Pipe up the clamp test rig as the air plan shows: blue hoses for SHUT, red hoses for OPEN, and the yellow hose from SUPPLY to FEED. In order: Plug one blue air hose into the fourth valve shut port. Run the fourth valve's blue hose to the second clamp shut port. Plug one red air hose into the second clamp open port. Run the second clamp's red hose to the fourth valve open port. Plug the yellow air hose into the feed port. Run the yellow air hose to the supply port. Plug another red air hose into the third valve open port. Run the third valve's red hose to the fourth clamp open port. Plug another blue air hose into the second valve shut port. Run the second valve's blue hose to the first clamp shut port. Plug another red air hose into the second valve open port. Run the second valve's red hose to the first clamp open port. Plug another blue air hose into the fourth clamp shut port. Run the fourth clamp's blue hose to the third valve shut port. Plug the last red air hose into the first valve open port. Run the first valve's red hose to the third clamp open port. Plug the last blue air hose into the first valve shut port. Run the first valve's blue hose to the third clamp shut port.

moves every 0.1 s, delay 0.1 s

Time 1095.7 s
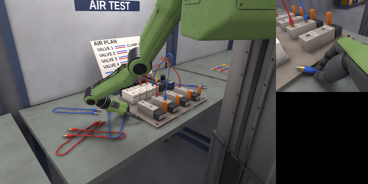C523 R484624469518580557597497474000t519537625i521556626m506533591r483645597e503544429

hold
hold
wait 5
R500498500
R500496499501499500500
R500494499501498501500
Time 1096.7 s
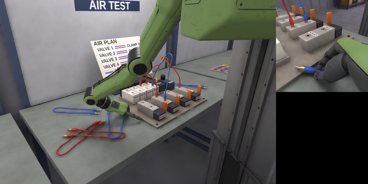C523 R484623469518580557597496474000t519537625i521556626m506533591r483645597e503544429

R500493498501498501500
R500491497501498501500
R500491497501498501500
R500492497501498501500
R500492497501499501500
